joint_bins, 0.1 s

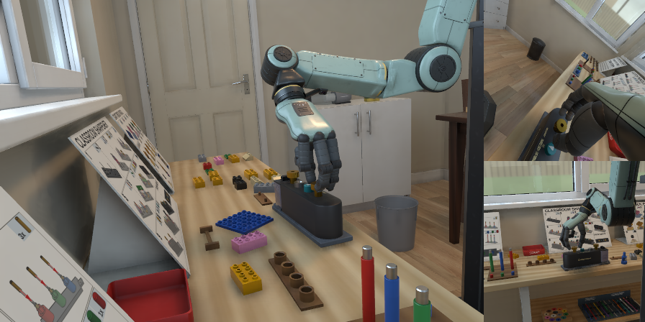R joints 23 11 92 38 -107 -90, 506 -50 116, 0 0 -100, 21 98 0, 39, tips 20 27 148, 30 85 150, 8 85 149, -13 49 80. Torso joints 705. Base. Camera 955 542 325, -42 -88 -21, -89 45 -9

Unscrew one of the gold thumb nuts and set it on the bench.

129 120 138 125 142 151 84 128 128 128 128 128 128 128 128 128 128 128 128 128 128 128 128
